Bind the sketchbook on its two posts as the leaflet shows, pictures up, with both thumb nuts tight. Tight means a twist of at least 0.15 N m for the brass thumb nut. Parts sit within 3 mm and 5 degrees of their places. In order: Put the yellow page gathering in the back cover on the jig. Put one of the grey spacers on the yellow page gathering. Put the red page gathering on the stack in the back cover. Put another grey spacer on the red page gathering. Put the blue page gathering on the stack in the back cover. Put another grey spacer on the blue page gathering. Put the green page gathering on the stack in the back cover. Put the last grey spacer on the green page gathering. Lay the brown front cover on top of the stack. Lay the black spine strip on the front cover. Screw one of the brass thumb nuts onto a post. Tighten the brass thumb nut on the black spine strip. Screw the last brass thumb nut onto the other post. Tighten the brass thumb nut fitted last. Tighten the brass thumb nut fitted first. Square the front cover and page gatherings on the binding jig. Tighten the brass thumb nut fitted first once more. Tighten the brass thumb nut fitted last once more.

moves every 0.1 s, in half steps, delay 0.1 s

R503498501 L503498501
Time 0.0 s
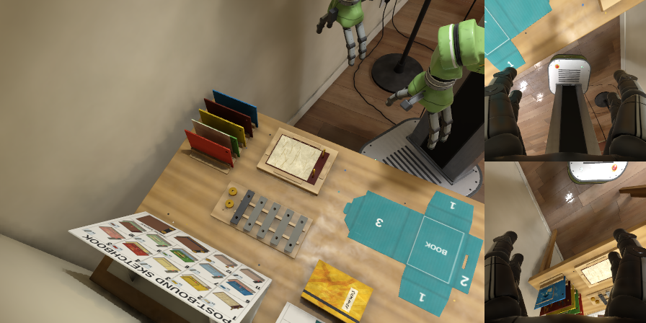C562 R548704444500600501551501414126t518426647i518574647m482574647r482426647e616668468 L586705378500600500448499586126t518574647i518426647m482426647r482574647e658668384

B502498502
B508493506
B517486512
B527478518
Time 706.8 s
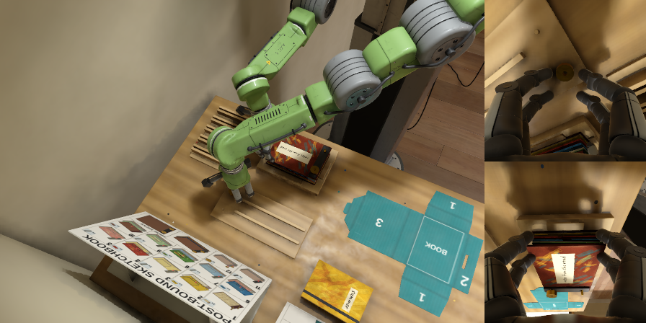C562 R500743388521597487549501587085t518450647i518550647m482556646r482446646e530679458 L471753356500600500455499589034t518525647i518475647m482475647r482525647e540660374

hold
hold
hold
hold
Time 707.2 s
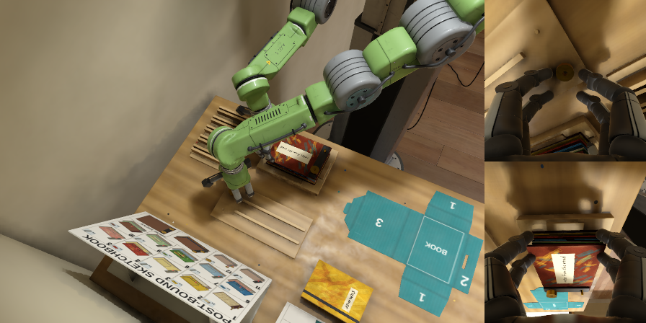C562 R500743388521597487549501587085t518450647i518550647m482556646r482446646e530679458 L471753356500600500455499589034t518525647i518475647m482475647r482525647e540660375

hold
hold
hold
hold
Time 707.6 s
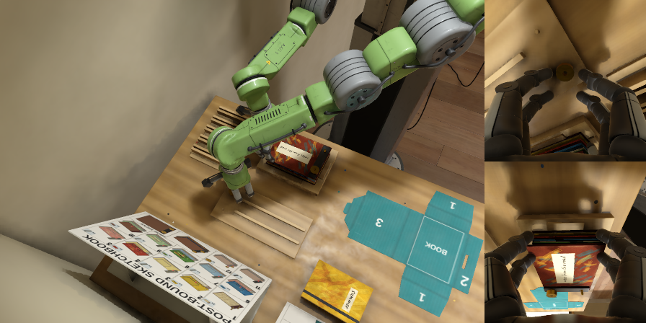C562 R500743388521597487549501587085t518450647i518550647m482556646r482446646e530679458 L471753356500600501455499589034t518525647i518475647m482475647r482525647e540660375

hold
hold
Lt500496500i500504500m500504500r500496500
Lt500495500i500506500m500505500r500494500
Lt500495500m500505500r500494500
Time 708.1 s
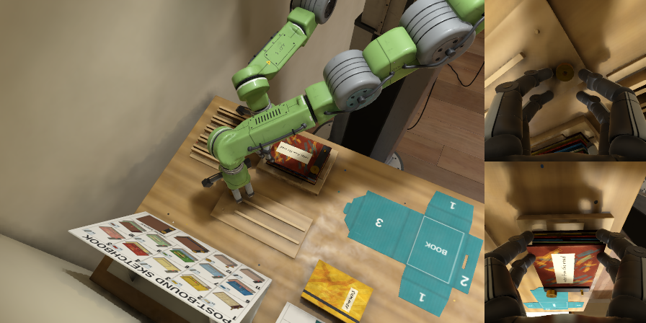C562 R500743388521597487549501587085t518450647i518550647m482556646r482446646e530679458 L471753356500600501455499589032t518524647i518476647m482476647r482525647e540660375

Lt500495500i500506500m500506500r500494500
Lt500495500i500506500m500506500r500494500
Lt500495500i500506500m500506500r500494500
Lt500494500i500507500m500506500r500494500
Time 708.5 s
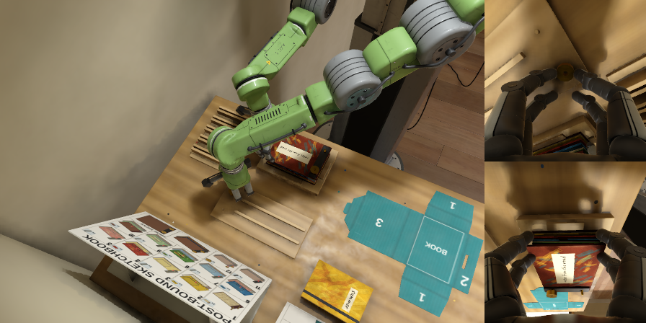C562 R500744388521597487549501587085t518450647i518550647m482556646r482446646e530679458 L471753356499600500455499589020t518518647i518482647m482483647r482517647e540660375

Lt500494499i500507499m500506499r500494499
Lt500494499i500507499m500506499r500494499
Lt500495500i500507500m500505500r500494500
Lt500496500i500501500m500504500r500495500
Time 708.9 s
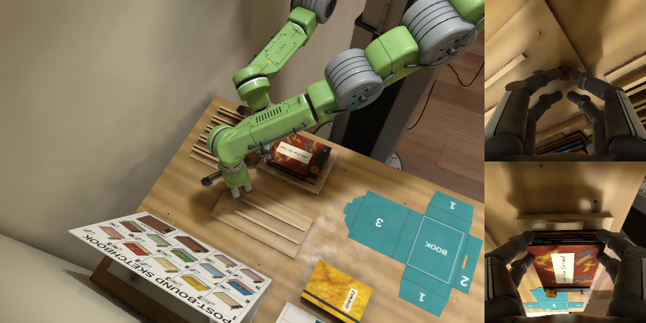C562 R500743388521597487549501587085t518450647i518550647m482555646r482445646e530679458 L471751356499600500455499589009t518511646i518486647m482490646r482510647e540660375

Lt500499500m500504500r500496500
Lt500496498i500509497m500506497r500493497
Lt500490496i500518493m500514493r500485492
Lt500485493i500526488m500521488r500478487
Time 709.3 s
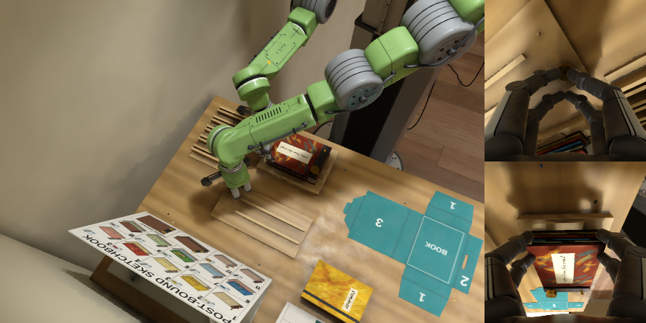C562 R500743388521597487549501587085t518450647i518550647m482555646r482446646e530679458 L471751356498600500455499589006t518509646i518487647m482494646r482506647e540660375

Lt500484493
Lt500490495m500520489
Li500518492
hold
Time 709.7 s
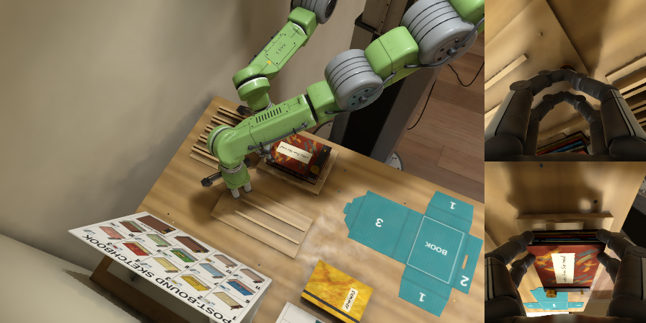C562 R500743388521597487549501587085t518450647i518550647m482556646r482446646e530679458 L471751356499600500455500589000t518503644i518494643m482494646r482503645e540660374

hold
Lr500483491
hold
hold
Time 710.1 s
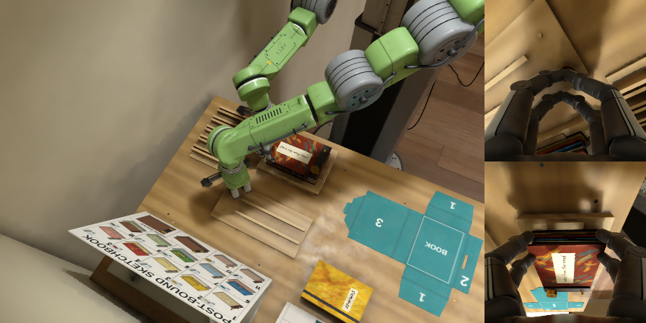C562 R500743388521597487549501587085t518450647i518550647m482556646r482446646e530679458 L470751356498600500455499589000t518503643i518494644m482493646r482501644e540660374

hold
hold
hold
hold
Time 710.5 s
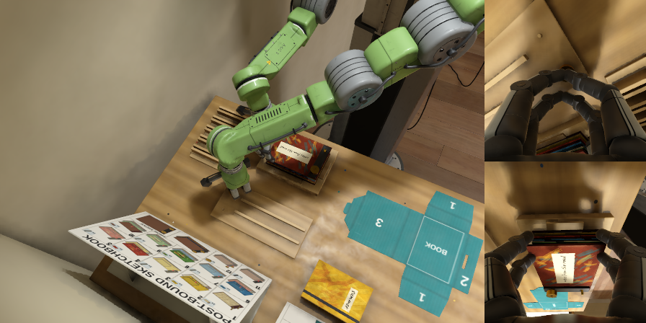C562 R500743388521597487549501587085t518450647i518550647m482556646r482446646e530679458 L470751356498600500455499589000t518503644i518495644m482493647r482501644e540660375

hold
hold
hold
hold
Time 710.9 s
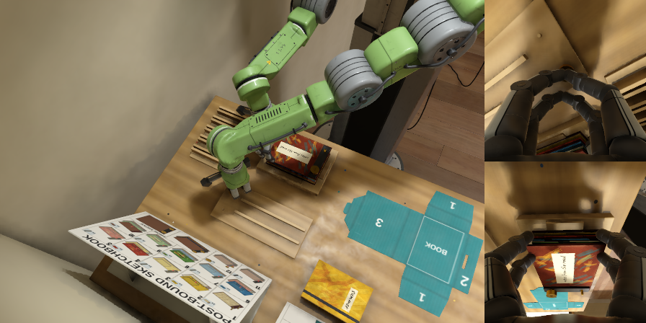C562 R500743388521597487549501587085t518450647i518550647m482556646r482446646e530679458 L470751356498600500455499589000t518503643i518495644m482493647r482501644e540660374

hold
hold
L509512505
hold
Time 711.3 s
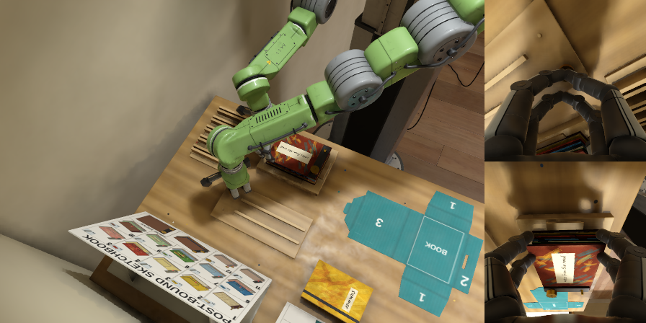C562 R500743388521597487549501587085t518450647i518550647m482556646r482446646e530679458 L470751356498600500455499589000t518503643i518495644m482493647r482501644e540660375

hold
hold
hold
hold
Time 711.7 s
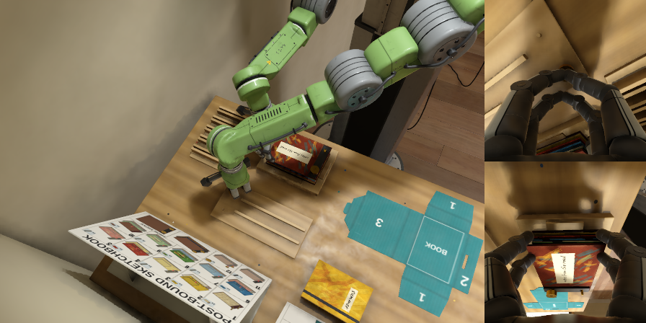C562 R500743388521597487549501587085t518450647i518550647m482556646r482446646e530679458 L470751356498600500455499589000t518503643i518495644m482493647r482501644e540660375

hold
hold
hold
hold
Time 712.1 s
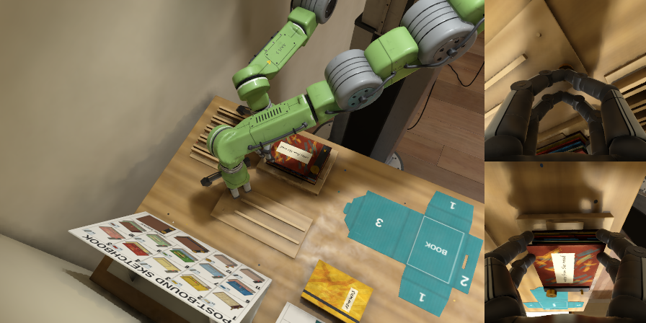C562 R500743388521597487549501587085t518450647i518550647m482555646r482446646e530679458 L471751356498600500455499589000t518503643i518495644m482493647r482501644e540660375

hold
hold
hold
hold
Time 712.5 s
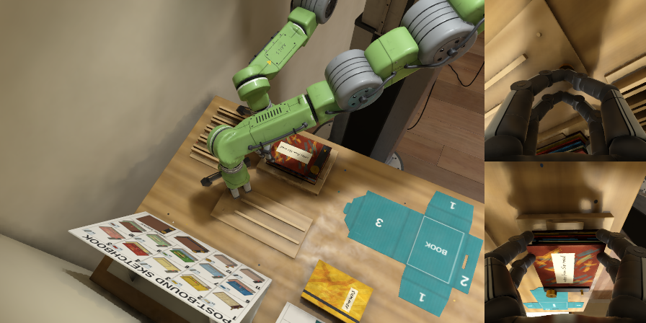C562 R500743388521597487549501587085t518450647i518550647m482555646r482446646e530679458 L471751356498600500455499589000t518503643i518495644m482493647r482501644e540660375

hold
hold
hold
hold
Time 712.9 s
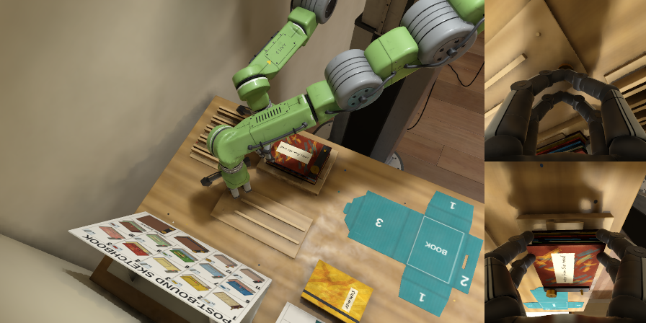C562 R500743388521597487549501587085t518450647i518550647m482555646r482446646e530679458 L471751356498600500455499589000t518503643i518495644m482493647r482501644e540660375

hold
L507506501t500491496i500517492r500484491
L507502501t500497498i500509496m500514492r500492495
L505494502t500507502i500496501m500499498r500507501
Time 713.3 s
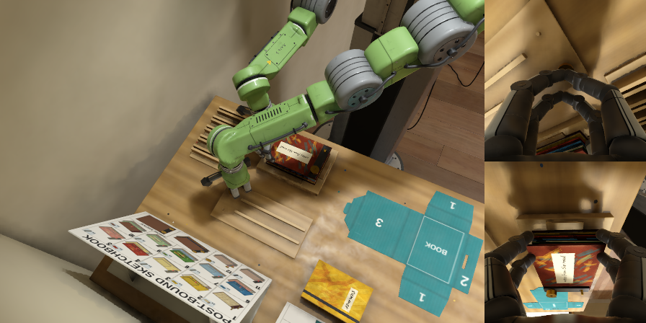C562 R500743388521597487549501587085t518450647i518550647m482555646r482446646e530679458 L471751356499600500455499589000t518504644i518495644m482493646r482501644e541660375

L502486506t500514503i500488503m500490500r500516503
L500480504i500488503m500490501r500515503
L501482502
hold
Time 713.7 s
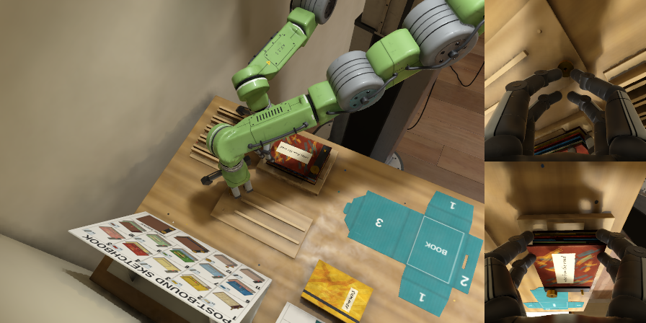C562 R500743388521597487549501587085t518450647i518550647m482556646r482446646e530679458 L471749357499600500455499589014t518516646i518486646m482486646r482513646e542661375

Lm500498500
hold
hold
L502498499
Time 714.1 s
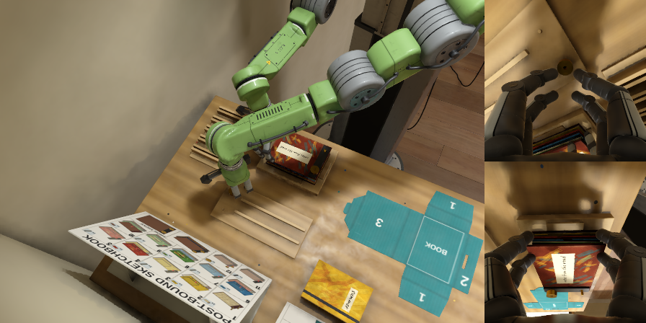C562 R500743388521597487549501587085t518450647i518550647m482556646r482446646e530679458 L471748357500600500455499590019t518518647i518483647m482482647r482518647e542661375

hold
Li500499500r500501500
Lt500508502i500491502m500492502r500508502
Lt500526505i500474505m500474505r500526505
Lt500541503i500456503m500456503r500544503
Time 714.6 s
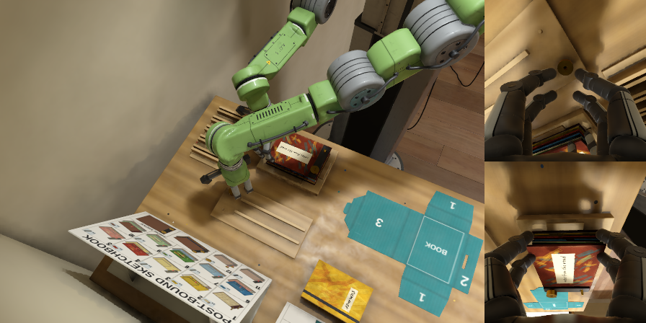C562 R500743388521597487549501587085t518450647i518550647m482556646r482446646e530679458 L471748357500600500455499589030t518523648i518477648m482478648r482522648e542661375

Lt500545497i500454497m500454497r500546497
Lm500469495
Lt500515496
Lr500506498
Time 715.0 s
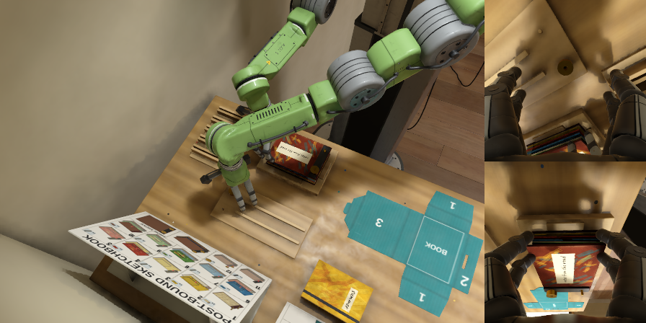C562 R500743388521597487549501587085t518450647i518550647m482556646r482446646e530679458 L471748357500600500455499589126t518572648i518429648m482429648r482570648e542661375

hold
Li500499500
hold
Lt500495500i500505500m500503500r500496500
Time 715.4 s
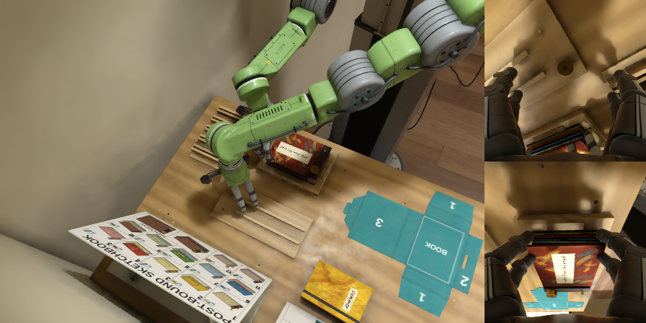C562 R500743388521597487549501587085t518450647i518550647m482556646r482446646e530679458 L471748357500600500455499589126t518574647i518426646m482427647r482574647e542661375

Lt500489500i500511500m500509500r500490500
Lt500488500i500512500m500511500r500488500
Lt500490499i500511499m500510499r500489499
Lt500493500i500511500m500510500r500489500
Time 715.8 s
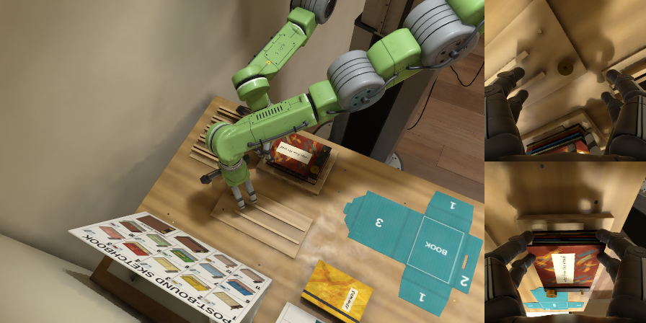C562 R500743388521597487549501587085t518450647i518550647m482556646r482446646e530679458 L471748357500600500455499589108t518562647i518438647m482437647r482563647e542661375

Lt500495500i500512500m500510500r500489500
Lt500495500i500512500m500511500r500488500
Lt500494500i500512496m500510499r500488498
Lt500493500i500512491m500511496r500488493
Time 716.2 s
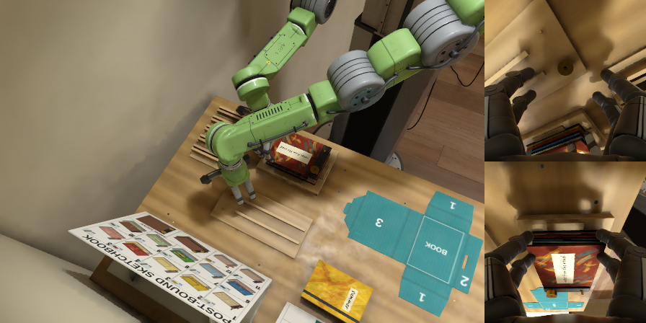C562 R500743388521597487549501587085t518450647i518550647m482556646r482446646e530679458 L471748357500600500455499589086t518555647i518453646m482450647r482548647e542661375

Lt500492500i500513485m500512491r500487487
Lt500491498i500511488m500513485r500488487
Lt500491494i500510493m500511488r500490491
Lt500491490i500503498m500510493r500497496
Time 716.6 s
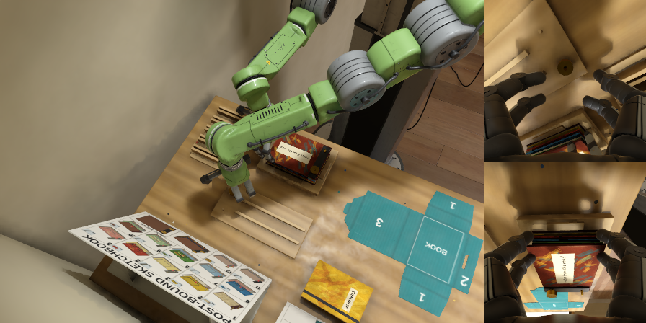C562 R500743388521597487549501587085t518450647i518550647m482556646r482446646e530679458 L471748357500600500455499589058t518544646i518469632m482467635r482531633e542661375

Lt500490488i500504500m500503498r500498499
Lt500489490m500504500r500497500
Lt500491494i500502500m500502500
Lt500496500i500502499m500502499r500498499
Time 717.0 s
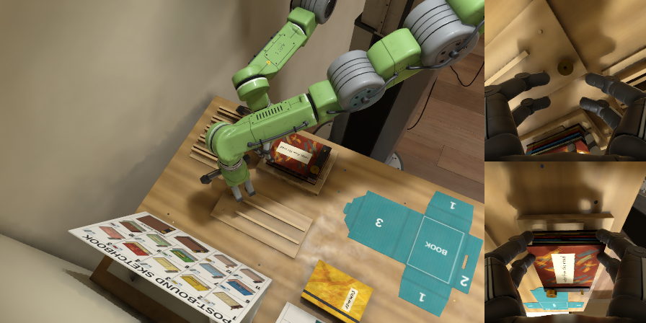C562 R500743388521597487549501587085t518450647i518550647m482555646r482446646e530679458 L471748357500600500455499589040t518530632i518474631m482473631r482527631e542661375

Lt500502503i500506497m500507497r500494497
Lt500505501i500501500m500501500r500499500
Lt500497498i500499501m500499501
Lt500495496i500500499m500499500r500501500
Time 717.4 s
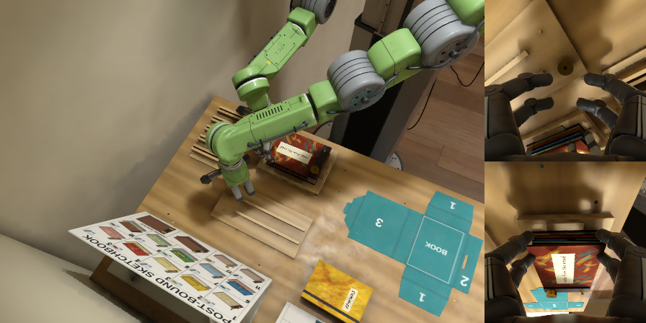C562 R500743388521597487549501587085t518450647i518550647m482556646r482446646e530679458 L471748357500600500455499589038t518531633i518477630m482477630r482524630e542661375

Lt500502499i500498500m500498500r500501500
Lt500500499m500499500
Lt500498500i500498501
hold
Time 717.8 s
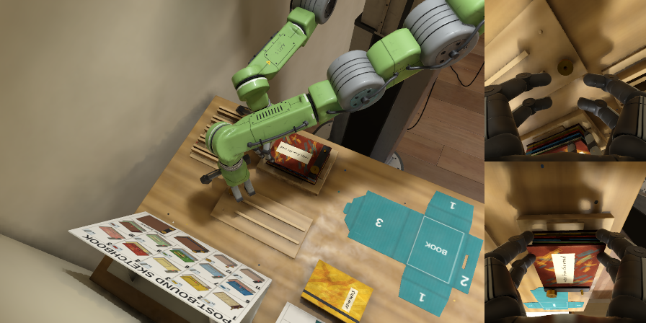C562 R500743388521597487549501587085t518450647i518550647m482556646r482446646e530679458 L471748357500600500455499589037t518529631i518475630m482475630r482525630e542661375

hold
hold
hold
hold
hold
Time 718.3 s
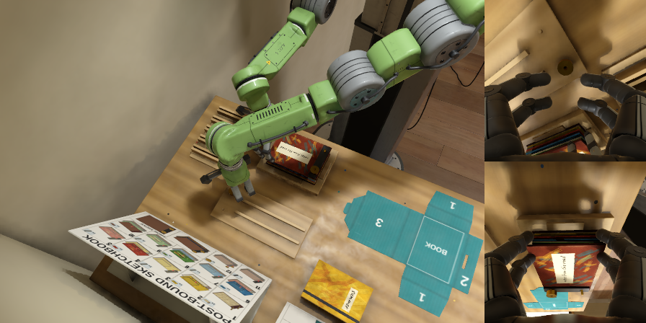C562 R500744388521597487549501587085t518450647i518550647m482556646r482446646e530679458 L471748357500600500455499589035t518526630i518475630m482475630r482525630e542661375

hold
hold
hold
hold
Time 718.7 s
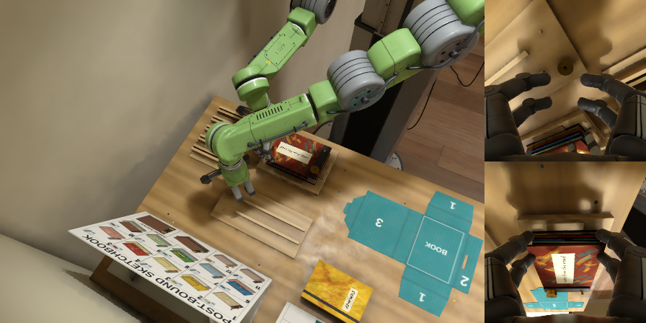C562 R500743388521597487549501587085t518450647i518550647m482556646r482446646e530679458 L471748357500600500455499589035t518526630i518475630m482475630r482525630e542661375

hold
L502502499
L502508499
L504514500
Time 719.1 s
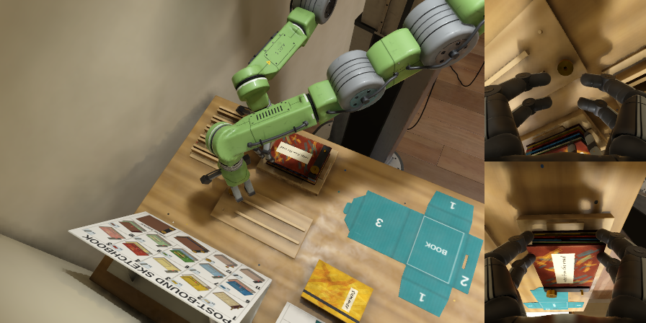C562 R500743388521597487549501587085t518450647i518550647m482556646r482446646e530679458 L471748356500600500455499590035t518526630i518475630m482475630r482525630e542661375

L504518500
L504518500
L502516499
L502514499
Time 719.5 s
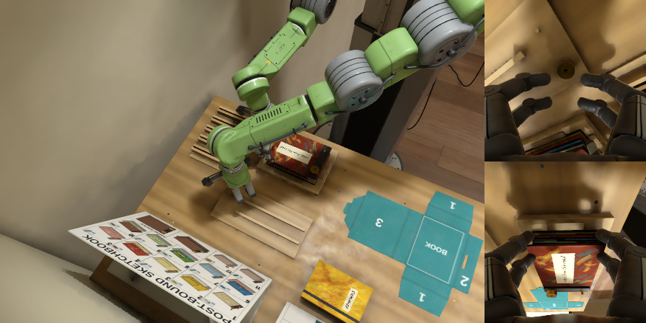C562 R500743388521597487549501587085t518450647i518550647m482556646r482446646e530679458 L471752357500600501455499590035t518526630i518475630m482475630r482525630e541660375

L501514497
L501510497
L502506499e495500498
L502502499
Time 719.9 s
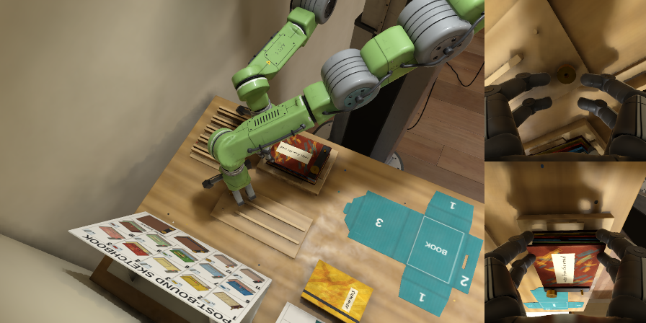C562 R500743388521597487549501587085t518450647i518550647m482556646r482446646e530679458 L471755356500600501455499590035t518526630i518475630m482475630r482525630e539658374

hold
hold
hold
hold
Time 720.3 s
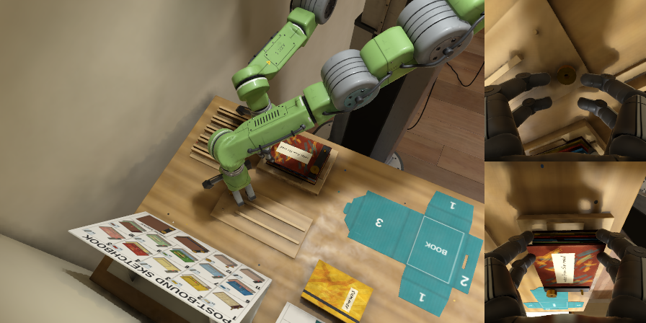C562 R500743388521597487549501587085t518450647i518550647m482556646r482446646e530679458 L471755356500600501455499589035t518526630i518475630m482475630r482525630e539659374

hold
hold
hold
hold
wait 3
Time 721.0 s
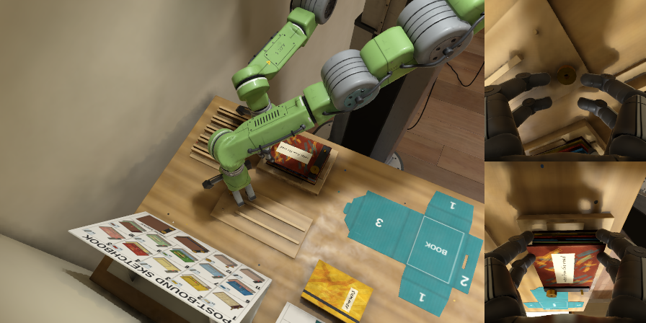C562 R500743388521597487549501587085t518450647i518550647m482556646r482446646e530679458 L471755356500600500455499589035t518526630i518475630m482475630r482525630e539659374

hold
hold
hold
hold
hold
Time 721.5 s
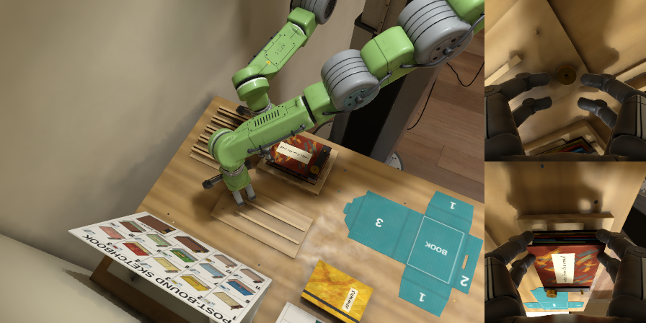C562 R500743388521597487549501587085t518450647i518550647m482556646r482446646e530679458 L471755356500600500455499589035t518526630i518475630m482475630r482525630e539659374

hold
hold
hold
hold
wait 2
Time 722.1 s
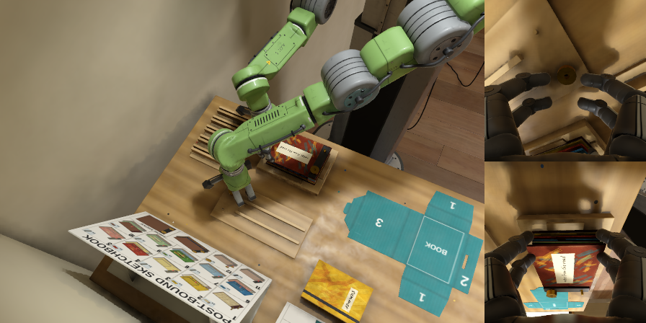C562 R500743388521597487549501587085t518450647i518550647m482556646r482446646e530679458 L471755356500600500455499589035t518526630i518475630m482475630r482525630e539659374

hold
hold
hold
hold
hold
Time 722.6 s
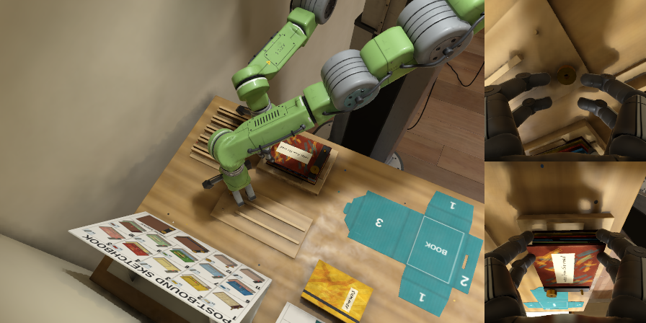C562 R500743388521597487549501587085t518450647i518550647m482556646r482446646e530679458 L471755356500600500455499589035t518526630i518475630m482475630r482525630e539659374

hold
hold
hold
hold
hold
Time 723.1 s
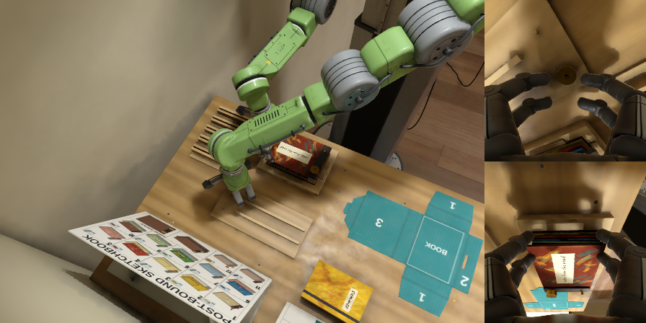C562 R500743388521597487549501587085t518450647i518550647m482556646r482446646e530679458 L471755356500600500455499589035t518526630i518475630m482475630r482525630e539659374

hold
hold
hold
hold
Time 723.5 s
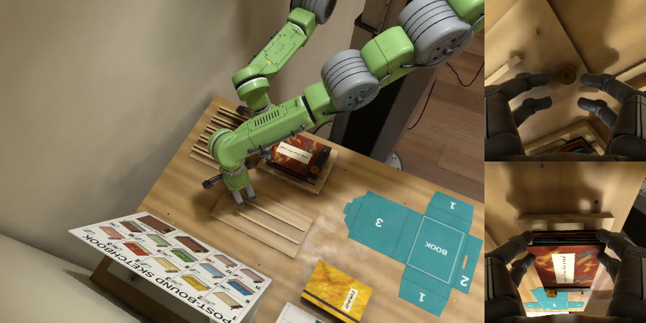C562 R500743388521597487549501587085t518450647i518550647m482556646r482446646e530679458 L471755356500600500455499589035t518526630i518475630m482475630r482525630e539659374

hold
hold
hold
hold
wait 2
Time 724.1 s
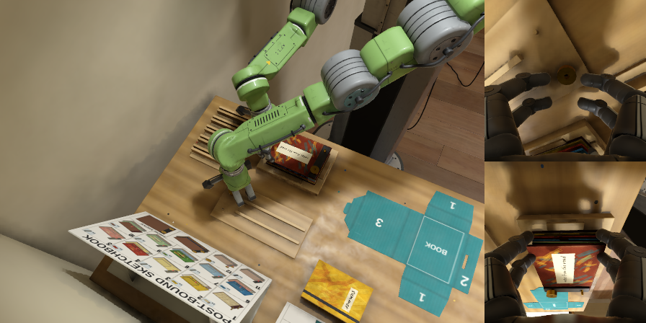C562 R500743388521597487549501587085t518450647i518550647m482556646r482446646e530679458 L471755356500600500455499589035t518526630i518475630m482475630r482525630e539659374

hold
hold
hold
hold
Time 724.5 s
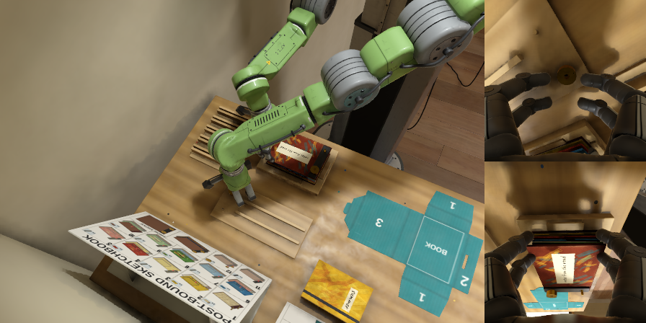C562 R500743388521597487549501587085t518450647i518550647m482556646r482446646e530679458 L471755356500600500455499589035t518526630i518475630m482475630r482525630e539659374

hold
hold
hold
hold
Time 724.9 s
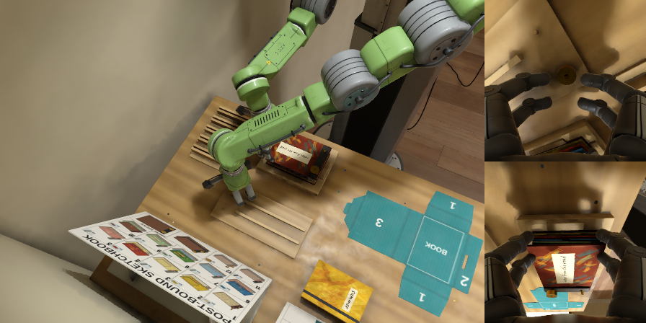C562 R500743388521597487549501587085t518450647i518550647m482556646r482446646e530679458 L471755356500600500455499589035t518526630i518475630m482475630r482525630e539659374

hold
hold
hold
hold
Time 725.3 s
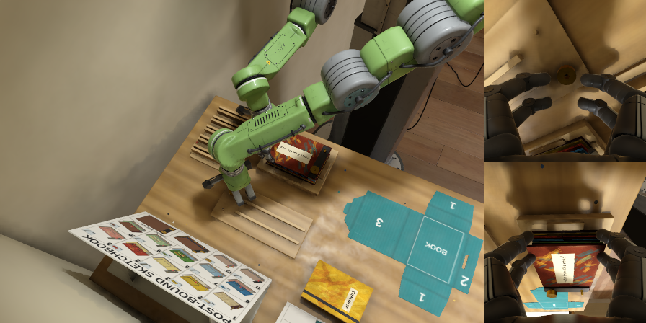C562 R500743388521597487549501587085t518450647i518550647m482556646r482446646e530679458 L471755356500600500455499589035t518526630i518475630m482475630r482525630e539659374

hold
hold
hold
hold
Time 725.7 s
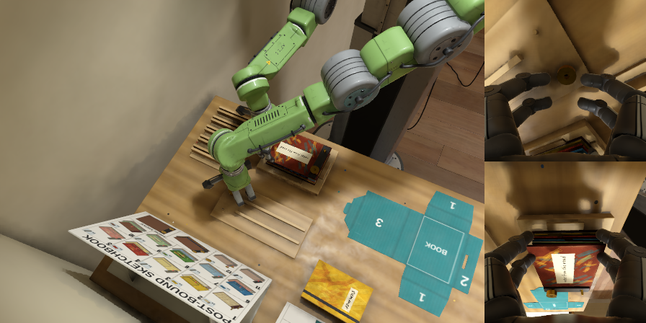C562 R500743388521597487549501587085t518450647i518550647m482556646r482446646e530679458 L471755356500600500455499589035t518526630i518475630m482475630r482525630e539659374

hold
hold
hold
L503502501
L503504503
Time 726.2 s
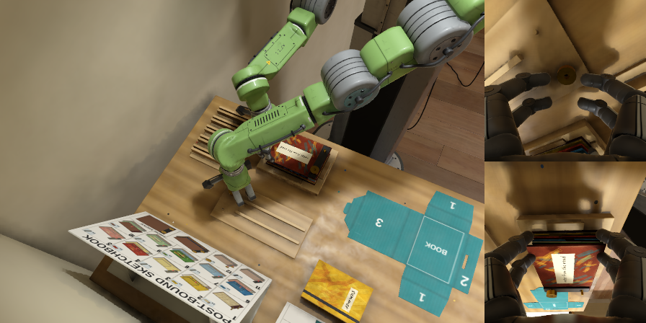C562 R500743388521597487549501587085t518450647i518550647m482556646r482446646e530679458 L471755356500600500455499589035t518526630i518475630m482475630r482525630e539659374

L503508501
L502510499
L502508499e490492498
L502506499
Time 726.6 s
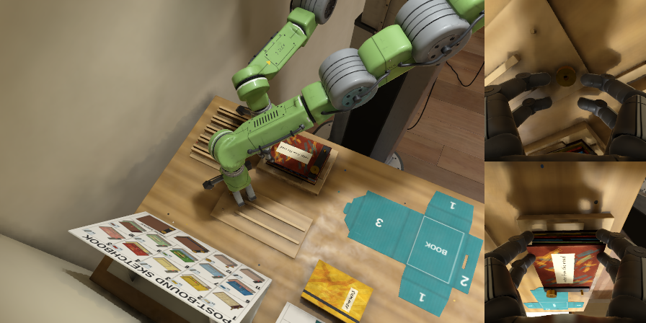C562 R500743388521597487549501587085t518450647i518550647m482556646r482446646e530679458 L471757356500600500455499589035t518526630i518475630m482475630r482525630e537657374

L503506501
hold
hold
hold
